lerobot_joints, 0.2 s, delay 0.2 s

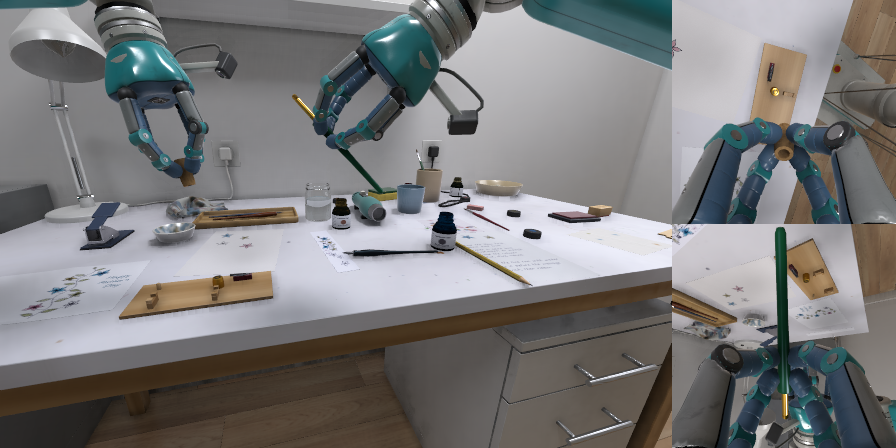R joints 76 30 -42 95 -97 70 126, 500 48 952, 13 72 -68, -62 59 52, 13, tips 0 -12 122, 12 0 122, 0 14 122, -13 0 123. L joints 78 63 -52 98 -76 93 -46, 483 227 914, -5 -26 -96, -16 -95 27, 9, tips 0 12 122, 11 0 122, 0 -11 122, -11 0 122. Torso joints 311. Base. Head 6 17. Camera 172 10 945, 95 10 -29, 11 -99 0
{"right_j1.pos": 75.8, "right_j2.pos": 30.3, "right_j3.pos": -42.1, "right_j4.pos": 94.9, "right_j5.pos": -96.7, "right_j6.pos": 69.5, "right_j7.pos": 126.4, "right_grip.pos": 10, "right_thumb_x.pos": 0.0, "right_thumb_y.pos": -12.5, "right_thumb_z.pos": 121.8, "right_index_x.pos": 12.0, "right_index_y.pos": 0.0, "right_index_z.pos": 122.4, "right_middle_x.pos": 0.0, "right_middle_y.pos": 13.8, "right_middle_z.pos": 122.3, "right_ring_x.pos": -12.8, "right_ring_y.pos": 0.0, "right_ring_z.pos": 122.9, "left_j1.pos": 78.5, "left_j2.pos": 62.8, "left_j3.pos": -52.3, "left_j4.pos": 97.6, "left_j5.pos": -75.7, "left_j6.pos": 93.1, "left_j7.pos": -46.3, "left_grip.pos": 7, "left_thumb_x.pos": 0.0, "left_thumb_y.pos": 11.7, "left_thumb_z.pos": 121.9, "left_index_x.pos": 11.4, "left_index_y.pos": 0.0, "left_index_z.pos": 122.3, "left_middle_x.pos": 0.0, "left_middle_y.pos": -11.2, "left_middle_z.pos": 122.1, "left_ring_x.pos": -11.3, "left_ring_y.pos": 0.0, "left_ring_z.pos": 122.1, "t1.pos": 310.6, "forward.pos": 0.0, "left.pos": 0.0, "turn_left.pos": 0.0, "pan.pos": 6.1, "tilt.pos": 17.0}

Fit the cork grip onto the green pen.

{"right_j1.pos": 76.5, "right_j2.pos": 30.4, "right_j3.pos": -41.9, "right_j4.pos": 94.9, "right_j5.pos": -96.4, "right_j6.pos": 69.9, "right_j7.pos": 126.7, "right_grip.pos": 0, "right_thumb_x.pos": 0.0, "right_thumb_y.pos": -4.4, "right_thumb_z.pos": 117.5, "right_index_x.pos": -1.9, "right_index_y.pos": 2.0, "right_index_z.pos": 114.6, "right_middle_x.pos": -2.0, "right_middle_y.pos": -1.2, "right_middle_z.pos": 114.3, "right_ring_x.pos": 3.2, "right_ring_y.pos": 2.0, "right_ring_z.pos": 113.9, "left_j1.pos": 85.5, "left_j2.pos": 58.2, "left_j3.pos": -48.3, "left_j4.pos": 85.3, "left_j5.pos": -60.3, "left_j6.pos": 89.5, "left_j7.pos": -29.5, "left_grip.pos": 0, "left_thumb_x.pos": 0.0, "left_thumb_y.pos": 3.7, "left_thumb_z.pos": 117.7, "left_index_x.pos": -2.4, "left_index_y.pos": 0.0, "left_index_z.pos": 115.4, "left_middle_x.pos": 0.0, "left_middle_y.pos": 0.8, "left_middle_z.pos": 115.6, "left_ring_x.pos": 0.8, "left_ring_y.pos": 0.0, "left_ring_z.pos": 115.6, "t1.pos": 306.1, "forward.pos": -0.1, "left.pos": 0.0, "turn_left.pos": 0.0, "pan.pos": 6.0, "tilt.pos": 17.1}
